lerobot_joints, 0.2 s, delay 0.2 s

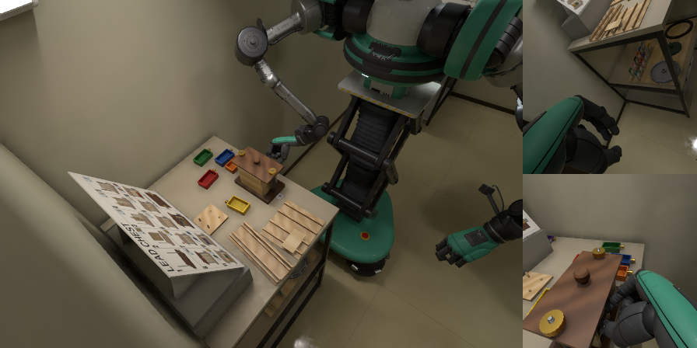R joints 86 25 -136 117 -143 100 33, 388 -181 888, 65 1 -76, 3 -100 1, 2, tips 15 34 124, 16 59 126, 7 44 74, -10 40 67, -21 39 59. L joints -33 38 26 106 75 -61 -56, 305 409 845, 0 0 -100, -80 60 0, 13, tips 15 -33 124, 24 -61 125, 7 -61 125, -10 -40 66, -21 -39 60. Torso joints 365. Base. Camera 862 297 1672, -41 -48 -78, -67 74 -9
{"right_j1.pos": 86.3, "right_j2.pos": 24.8, "right_j3.pos": -135.7, "right_j4.pos": 116.7, "right_j5.pos": -142.6, "right_j6.pos": 100.2, "right_j7.pos": 33.3, "right_grip.pos": 2, "right_thumb_x.pos": 14.9, "right_thumb_y.pos": 34.5, "right_thumb_z.pos": 124.1, "right_index_x.pos": 15.6, "right_index_y.pos": 59.3, "right_index_z.pos": 125.7, "right_middle_x.pos": 6.6, "right_middle_y.pos": 43.8, "right_middle_z.pos": 74.2, "right_ring_x.pos": -10.0, "right_ring_y.pos": 40.2, "right_ring_z.pos": 66.5, "right_little_x.pos": -21.3, "right_little_y.pos": 38.7, "right_little_z.pos": 59.2, "left_j1.pos": -32.8, "left_j2.pos": 37.8, "left_j3.pos": 26.1, "left_j4.pos": 106.3, "left_j5.pos": 74.9, "left_j6.pos": -60.9, "left_j7.pos": -55.8, "left_grip.pos": 14, "left_thumb_x.pos": 14.7, "left_thumb_y.pos": -32.6, "left_thumb_z.pos": 124.2, "left_index_x.pos": 23.8, "left_index_y.pos": -60.7, "left_index_z.pos": 125.0, "left_middle_x.pos": 6.5, "left_middle_y.pos": -60.9, "left_middle_z.pos": 124.9, "left_ring_x.pos": -9.6, "left_ring_y.pos": -40.2, "left_ring_z.pos": 66.0, "left_little_x.pos": -21.3, "left_little_y.pos": -39.5, "left_little_z.pos": 59.7, "t1.pos": 364.6, "forward.pos": 0.0, "left.pos": 0.0, "turn_left.pos": 0.0}

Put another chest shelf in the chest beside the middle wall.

{"right_j1.pos": 84.9, "right_j2.pos": 23.8, "right_j3.pos": -135.6, "right_j4.pos": 118.9, "right_j5.pos": -142.7, "right_j6.pos": 103.1, "right_j7.pos": 35.9, "right_grip.pos": 3, "right_thumb_x.pos": 14.9, "right_thumb_y.pos": 34.5, "right_thumb_z.pos": 124.1, "right_index_x.pos": 15.7, "right_index_y.pos": 60.3, "right_index_z.pos": 126.3, "right_middle_x.pos": 6.6, "right_middle_y.pos": 43.7, "right_middle_z.pos": 74.2, "right_ring_x.pos": -10.8, "right_ring_y.pos": 40.3, "right_ring_z.pos": 66.1, "right_little_x.pos": -21.1, "right_little_y.pos": 38.7, "right_little_z.pos": 59.0, "left_j1.pos": -32.9, "left_j2.pos": 37.8, "left_j3.pos": 26.2, "left_j4.pos": 106.3, "left_j5.pos": 75.0, "left_j6.pos": -60.9, "left_j7.pos": -55.9, "left_grip.pos": 14, "left_thumb_x.pos": 14.7, "left_thumb_y.pos": -32.6, "left_thumb_z.pos": 123.9, "left_index_x.pos": 24.4, "left_index_y.pos": -61.4, "left_index_z.pos": 125.3, "left_middle_x.pos": 6.5, "left_middle_y.pos": -60.9, "left_middle_z.pos": 124.9, "left_ring_x.pos": -9.7, "left_ring_y.pos": -40.3, "left_ring_z.pos": 66.0, "left_little_x.pos": -21.2, "left_little_y.pos": -39.4, "left_little_z.pos": 59.7, "t1.pos": 364.6, "forward.pos": 0.0, "left.pos": 0.1, "turn_left.pos": 0.0}
